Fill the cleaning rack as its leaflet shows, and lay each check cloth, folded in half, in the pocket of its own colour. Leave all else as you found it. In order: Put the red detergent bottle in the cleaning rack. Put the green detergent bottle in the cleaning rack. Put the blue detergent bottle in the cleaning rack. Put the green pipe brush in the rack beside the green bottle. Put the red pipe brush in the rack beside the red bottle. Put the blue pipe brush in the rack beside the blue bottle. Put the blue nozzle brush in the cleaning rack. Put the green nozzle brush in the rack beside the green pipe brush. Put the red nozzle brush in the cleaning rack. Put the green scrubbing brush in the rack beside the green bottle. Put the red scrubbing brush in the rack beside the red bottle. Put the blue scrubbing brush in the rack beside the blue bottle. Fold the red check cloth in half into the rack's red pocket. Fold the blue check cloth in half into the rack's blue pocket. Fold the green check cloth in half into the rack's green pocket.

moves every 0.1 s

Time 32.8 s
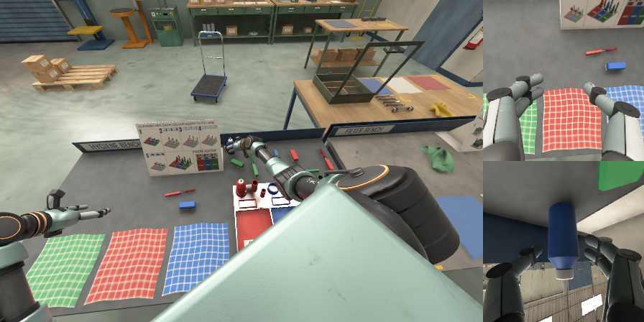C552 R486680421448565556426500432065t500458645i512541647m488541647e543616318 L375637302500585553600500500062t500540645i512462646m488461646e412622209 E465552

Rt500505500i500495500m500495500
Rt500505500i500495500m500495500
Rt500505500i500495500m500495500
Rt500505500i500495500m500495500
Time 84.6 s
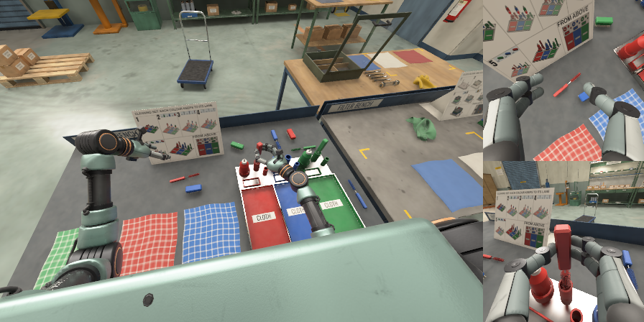C556 R524650367444517581582500557017t500483645i512517646m488517646e571630241 L416635350522585548590500457062t500540645i512462646m488461646e411621251 E490556

R501505499
R500505498
R500505498
R500505499
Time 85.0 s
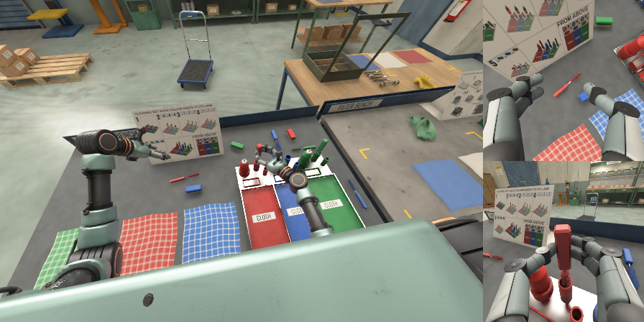C556 R523653366444517581582500557017t500483645i512517646m488517646e571630242 L416635350522585548590500457062t500540645i512462646m488461646e411621251 E490556

R500504499
R500505499
R501505499
R501505499
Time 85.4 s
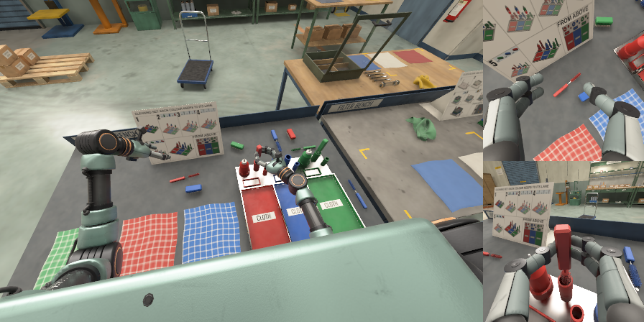C556 R523655366444517581582500557017t500483645i512517646m488517646e570630242 L416635350522585548590500457062t500540645i512462646m488461646e411621251 E490556

R500505499
R500505499
R500504499
R501504499
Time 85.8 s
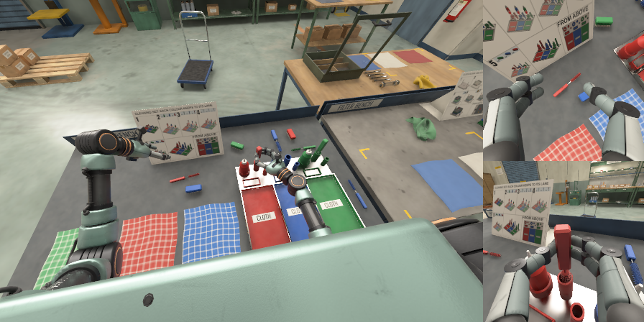C556 R523657366444517581582500557017t500483645i512517646m488517646e570630242 L416635350522585548590500457062t500540645i512462646m488461646e411621251 E490556

R501505499
R501505499
R500505499
R500504499
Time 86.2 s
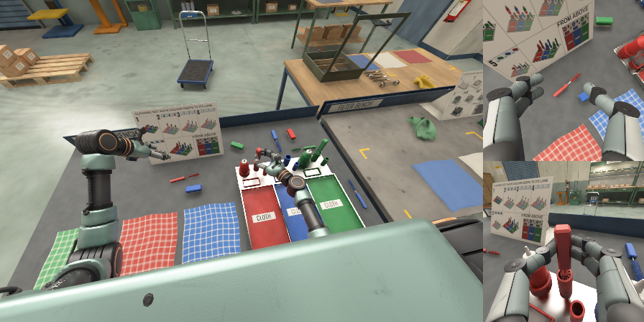C556 R523660366444517581582501557017t500483645i512517646m488517646e569630243 L416635350522585548590500457062t500540645i512462646m488461646e411621251 E490556

R500504499
R500503499
R501504499
R501499499
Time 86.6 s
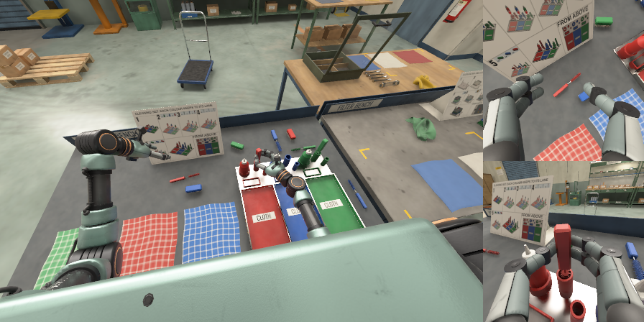C556 R523661367443516581582500557016t500483645i512517646m488517646e569630244 L416635350522585548590500457062t500540645i512462646m488461646e411621251 E490556

hold
hold
hold
hold
hold
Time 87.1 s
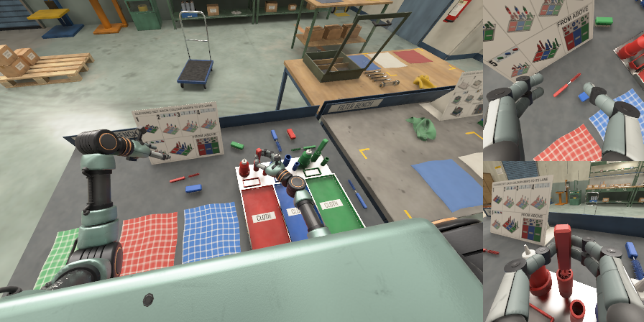C556 R523661367444517581582500557016t500483645i512517646m488517646e569630243 L416635350522585548590500457062t500540645i512462646m488461646e411621251 E490556

Rt500513495i500489496m500489496
Rt500505499i500495499m500495499
Rt500499500i500501500m500501500
Rt500498500i500502500m500502500
Rt500498500i500503500m500503500
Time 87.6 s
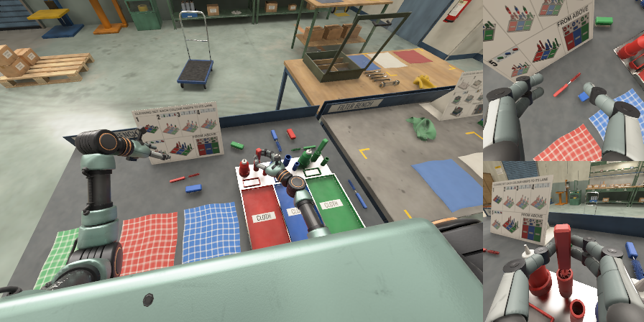C556 R523661367444517581582500557020t500481646i512518647m488518647e569630243 L416635350522585548590500457062t500540645i512462646m488461646e411621251 E490556

Rt500497500i500504500m500504500
Rt500490500i500510500m500510500
hold
hold
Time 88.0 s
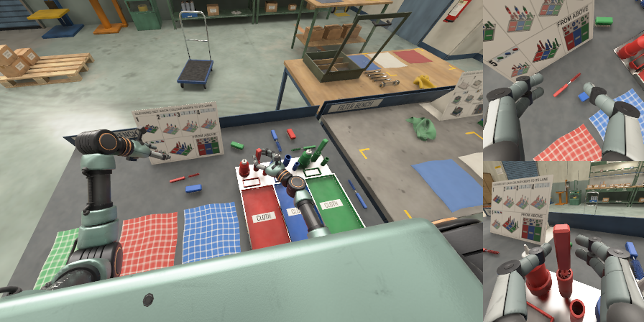C556 R523661366444517581582500557038t500472646i512527647m488527647e569630243 L416635350522585548590500457062t500540645i512462646m488461646e411621251 E490556

hold
hold
hold
hold
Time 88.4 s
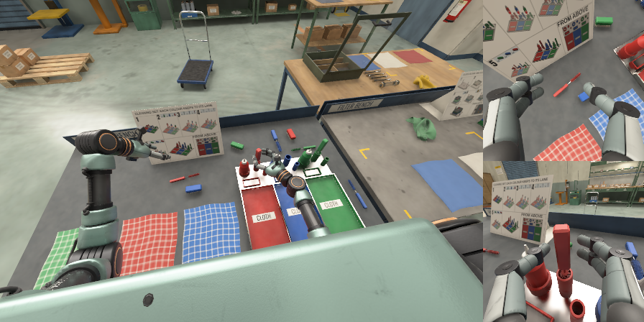C556 R523661366444517581582500557041t500470646i512529647m488529647e569630243 L416635350522585548590500457062t500540645i512462646m488461646e411621251 E490556

hold
R505495492
R511490485500499500500
R520485479498497500500
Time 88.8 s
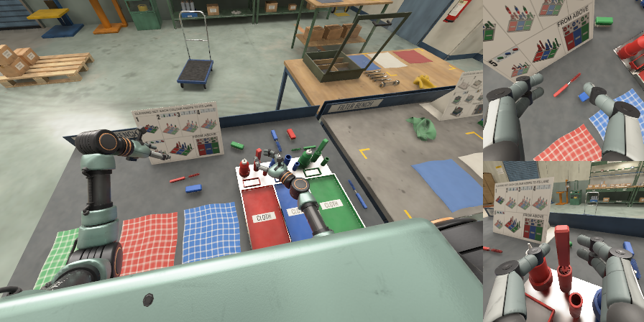C556 R526659363443517580582500558041t500470646i512529647m488529647e572630240 L416635350522585548590500457062t500540645i512462646m488461646e411621251 E490556

R526480478496495501500
R528477483492492501500
R527477491489490500500
R526477496486490498500
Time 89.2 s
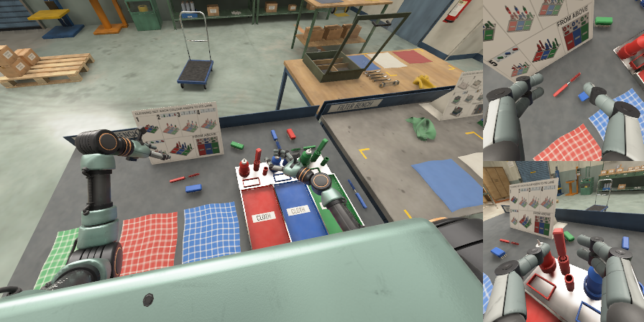C556 R538649357434528569574509567041t500470646i512529647m488529647e593623239 L416635350522585548590500457062t500540645i512462646m488461646e411621252 E490556

R524479498485492497500
R522479498485495496500
R521480497485498495500
R521483499485501494500
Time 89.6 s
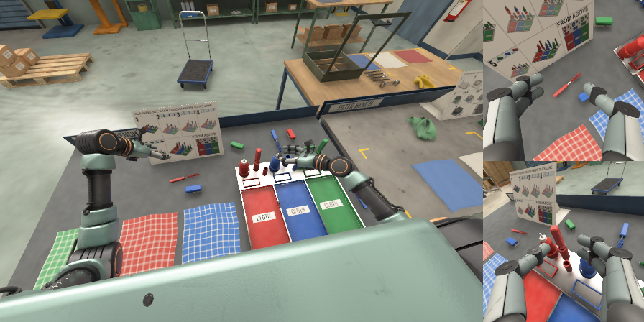C556 R547642355432547557571519568041t500470646i512529647m488529647e613610247 L416635350522585548590500457062t500540645i512462646m488461646e411621251 E490556

R523486502485504493500
R525490506485506493500
R526494510487508493500
R528496512488510492500
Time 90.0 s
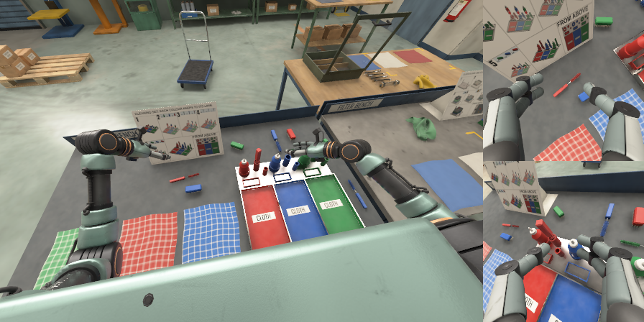C556 R557639358442563551578525558041t500470646i512529647m488529647e623599255 L416635350522585548590500457062t500540645i512462646m488461646e411621251 E490556

R527497512489511492500
R526498512489512492500
R526498512490512492500
R525498512491513493500
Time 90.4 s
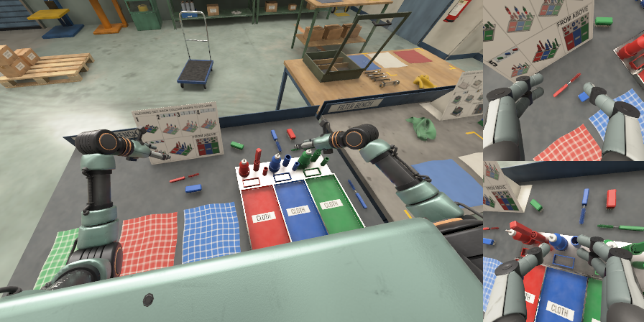C556 R570638365460578548590522538041t500470646i512529647m488529647e623598261 L416635350522585548590500457062t500540645i512462646m488461646e411621251 E490556

R524498511493514493500
R522498510494515493500
R521498510494515493500
R521498510495515494500
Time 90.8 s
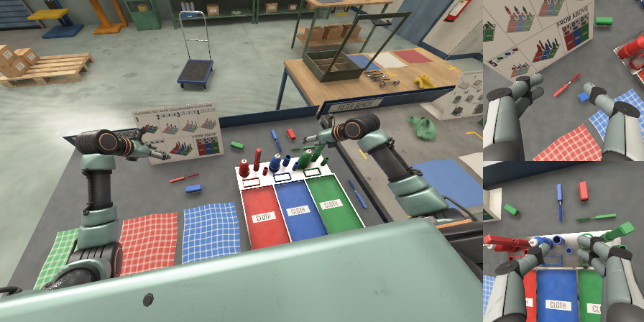C556 R580638370478586547597516515041t500470646i512529647m488529647e619601267 L416635350522585548590500457062t500540645i512462646m488461646e411621251 E490556

R521499510495516494500
R520499509496516494500
R519498508497516494500
R519498508498516494500
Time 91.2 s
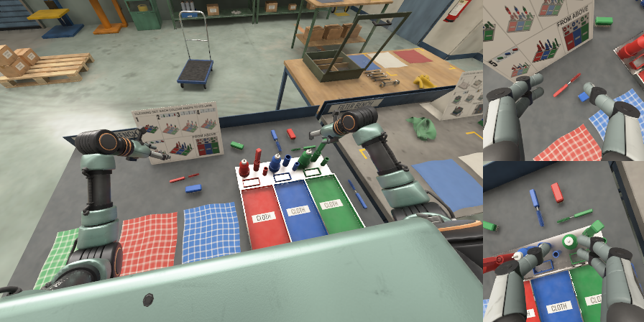C556 R590638374496589545599509491041t500470646i512529647m488529647e613605272 L416635350522585548590500457062t500540645i512462646m488461646e411621251 E490556

R518499508499516494500
R516499508499515495500
R513499506499513496500
R510499504499509497500
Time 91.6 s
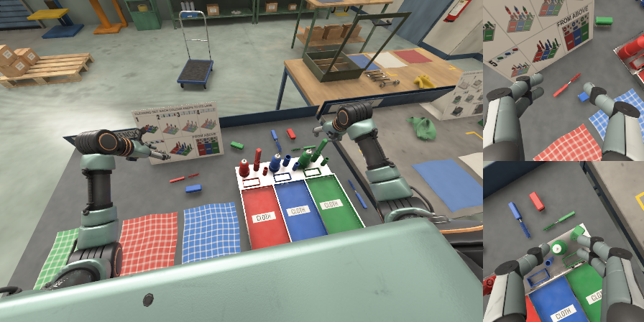C556 R596638377510590543596503473041t500470646i512529647m488529647e607608277 L416635350522585548590500457062t500540645i512462646m488461646e411621251 E490556

R507499502500506498500
R503498500500503498500
hold
hold
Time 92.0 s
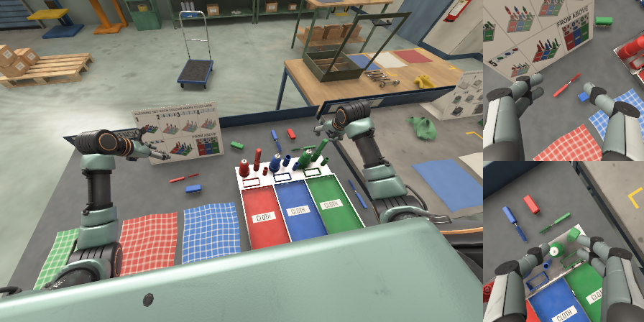C556 R598638378514590542595500468041t500470646i512529647m488529647e605609279 L416635350522585548590500457062t500540645i512462646m488461646e411621251 E490556

R500499499
hold
B500496507
B500489518
B500480532
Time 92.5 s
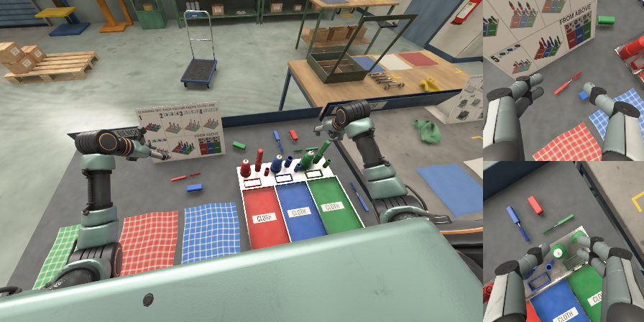C556 R598638378515590542595500468041t500470646i512529647m488529647e606609277 L417635350523585548590500457062t500540645i512462646m488461646e412621252 E490556

B500472545
B500465555
B501459564
B502456570
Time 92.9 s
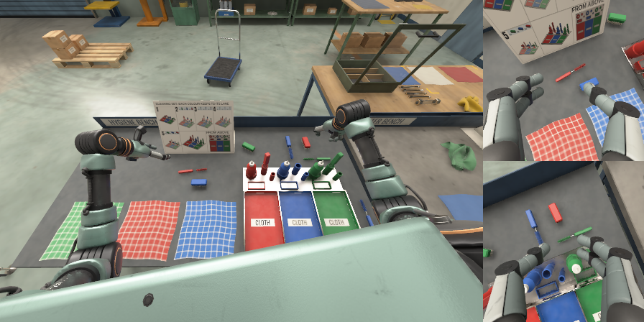C556 R598638378514590542595500468041t500470646i512529647m488529647e604609276 L416635350522585548590500457062t500540645i512462646m488461646e409621254 E490556

B502453576
B502453577
B502453576
B502455572
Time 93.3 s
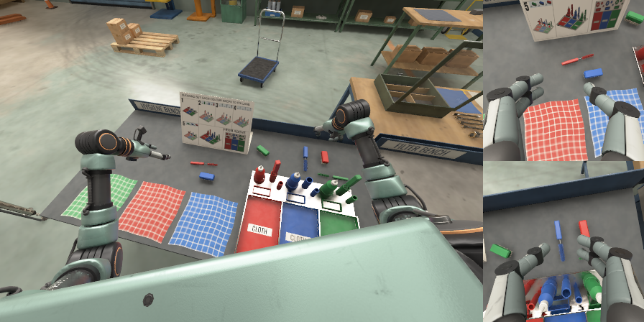C556 R598639378514590542595500468041t500470646i512529647m488529647e604609276 L416635350522585548590500457062t500540645i512462646m488461646e409621253 E490556

B501458569
B501464560
B500470550
B500475540
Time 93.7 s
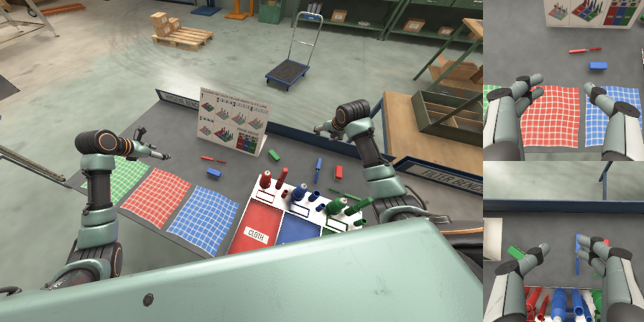C556 R598639378514590542595500468041t500470646i512529647m488529647e604609277 L416635350522585548590500457062t500540645i512462646m488461646e409621252 E490556

B500483527
B500492513
hold
hold
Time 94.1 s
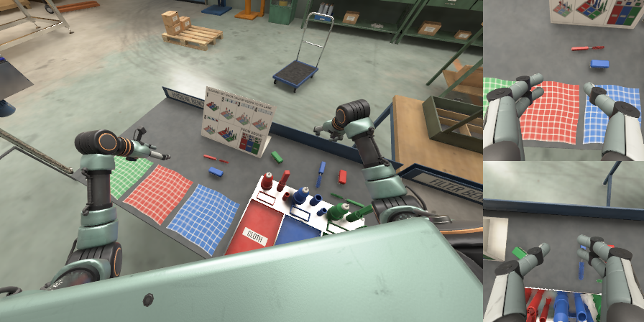C556 R598639378514590542595500468041t500470646i512529647m488529647e604609278 L416635350522585548590500457062t500540645i512462646m488461646e410621250 E490556

hold
hold
hold
hold
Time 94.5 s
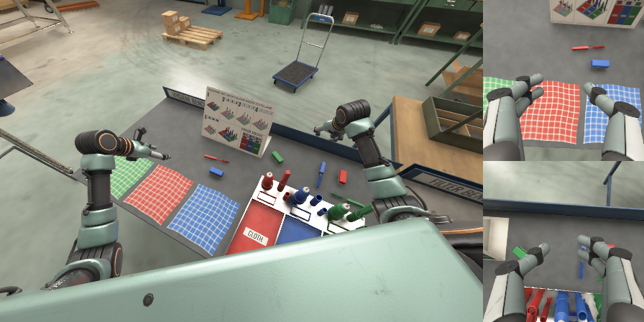C556 R598638378514590542595500468041t500470646i512529647m488529647e605609279 L416635350522585548590500457062t500540645i512462646m488461646e411621251 E490556

E488500
E461500
E428500
E401500
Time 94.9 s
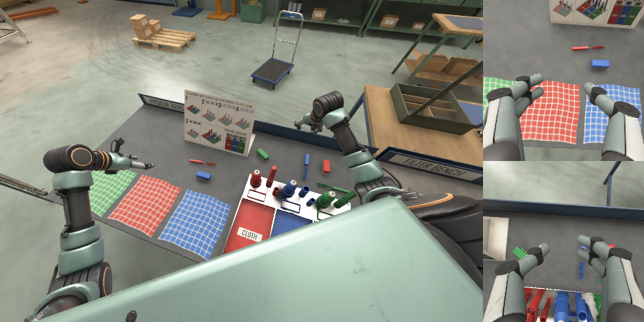C556 R578638389509590543598500480041t500470646i512529647m488529647e598609292 L402635338516585550595500469062t500540645i512462646m488461646e409621239 E483556

E391500
E401500
E428500
hold
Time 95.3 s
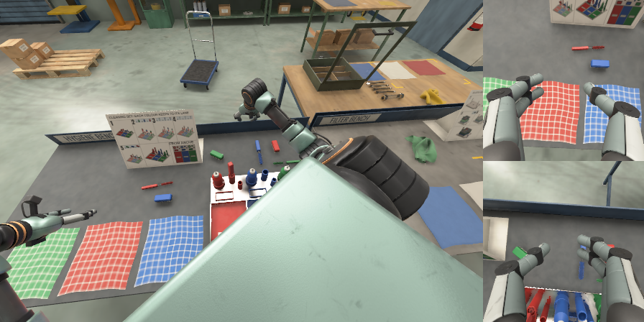C556 R503638407489590543597500525041t500470646i512529647m488529647e563609328 L366635284493585552599500514062t500540645i512462646m488461646e416621198 E457556

hold
hold
hold
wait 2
R501500499
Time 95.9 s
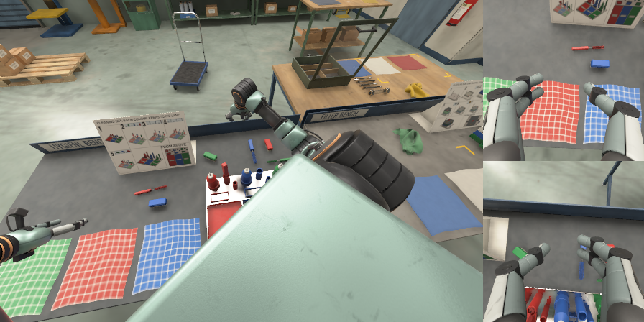C556 R497638407488590542596500528041t500470646i512529647m488529647e560609330 L364635280491585552599500517062t500540645i512462646m488461646e417621195 E455556

R506505499497501499500
R512513500494502499500
R519520501490503498500
R524527501487504497500
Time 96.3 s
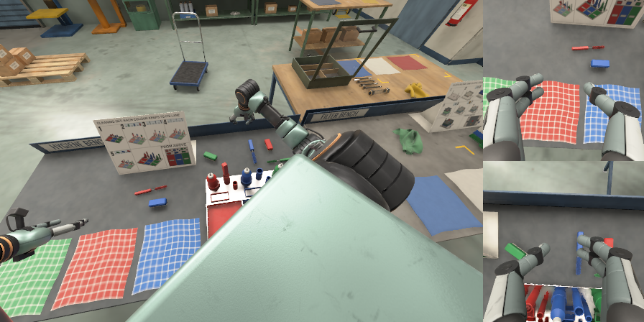C556 R503645407491594533597501525041t500470646i512529647m488529647e561608331 L364635280491585552599500517062t500540645i512462646m488461646e417621196 E455556

R525528501487505497500
R525530502487505497500
R523531502487504497500
R521533501488504497500
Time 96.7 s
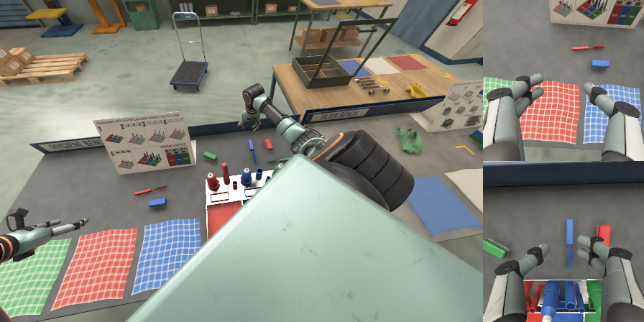C556 R513660408497599513598501518041t500470646i512529647m488529647e558606333 L364635280491585552599500517062t500540645i512462646m488461646e417621195 E455556

R515535501492503498500
R509536501496501499500
R505530500498500499500
R502520500
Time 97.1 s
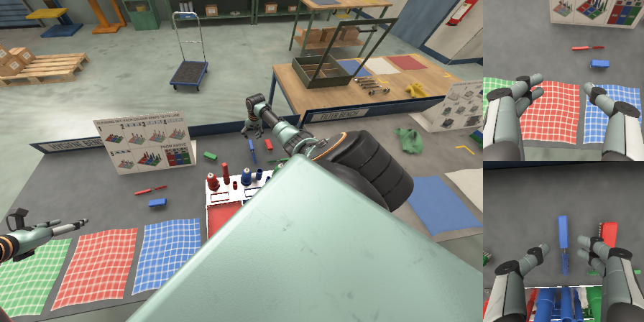C556 R517673409499600507599500516041t500470646i512529647m488529647e553607333 L364635280491585552599500517062t500540645i512462646m488461646e417621195 E455556

R501509500
hold
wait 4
R500498498
hold
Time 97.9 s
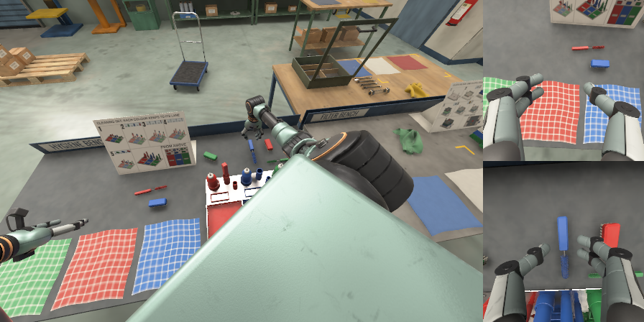C556 R517675409499600507599500516041t500470646i512529647m488529647e552608333 L364635280491585552599500517062t500540645i512462646m488461646e417621195 E455556

R500499498
hold
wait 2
R500503499
R500508499
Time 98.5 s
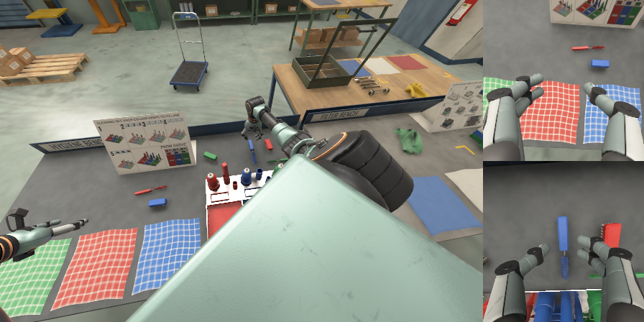C556 R516677409499600507599500516041t500470646i512529647m488529647e551608333 L364635280491585552599500517062t500540645i512462646m488461646e417621195 E455556

R500514500
R500517501
R500519501
R500520500
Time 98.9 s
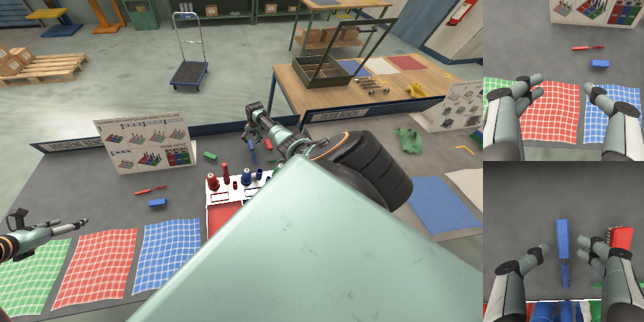C556 R516685409499600507599500516041t500470646i512529647m488529647e547608333 L364635280491585552599500517062t500540645i512462646m488461646e417621195 E455556

R500519500
R500518500
R500514500
R501509500
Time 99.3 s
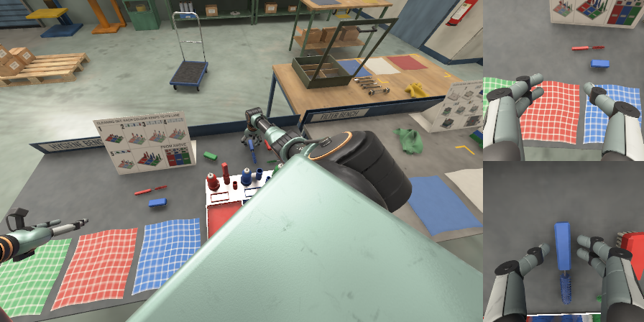C556 R516692410499600507599500516041t500470646i512529647m488529647e542607334 L364635280491585552599500517062t500540645i512462646m488461646e417621195 E455556

hold
hold
R500499498
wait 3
Rt500505500i500495500m500495500
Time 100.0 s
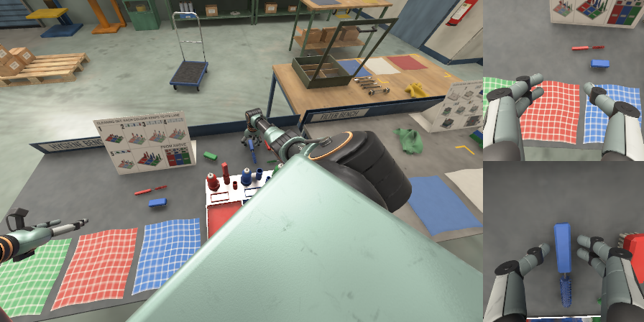C556 R516693410499600507599500516041t500470646i512529647m488529647e541607335 L364635280491585552599500517062t500540645i512462646m488461646e417621195 E455556

hold
Rt500505500i500495500m500495500
Rt500505500i500495500m500495500
Rt500505500i500495500m500495500
